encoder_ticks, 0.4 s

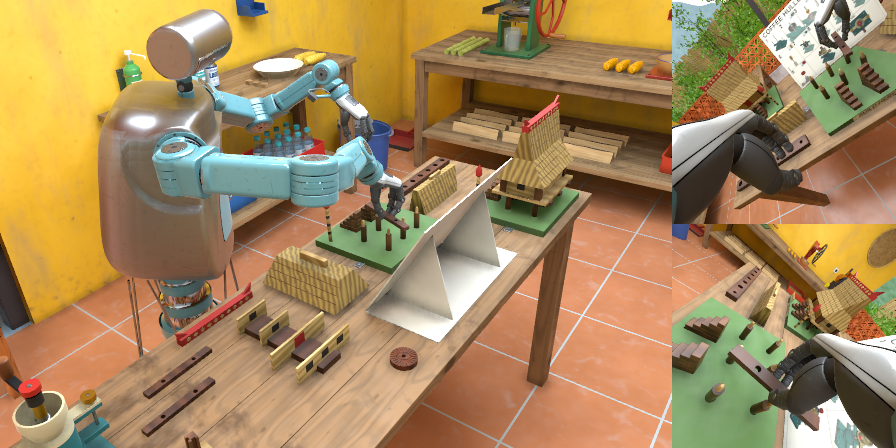R joints 105 34 -105 104 59 -53 58, 560 -82 881, -1 -1 -100, 90 44 -1, 13, tips 14 31 124, 24 60 125, 6 59 125. L joints 53 47 -18 103 68 -88 -9, 548 294 936, 0 1 -100, -79 61 0, 27, tips 16 -26 124, 24 -68 126, 6 -68 125. Torso joints 232. Base. Camera 271 -1427 1641, 10 86 -50, 99 -14 -5
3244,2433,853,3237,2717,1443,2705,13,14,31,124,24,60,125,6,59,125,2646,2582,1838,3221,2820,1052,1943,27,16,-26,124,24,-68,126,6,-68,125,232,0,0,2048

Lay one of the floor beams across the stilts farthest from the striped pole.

3221,2244,875,2942,2919,1543,2386,0,16,44,121,23,54,123,6,53,122,2646,2583,1839,3222,2821,1052,1943,27,16,-26,124,24,-68,126,6,-67,125,231,0,0,2048
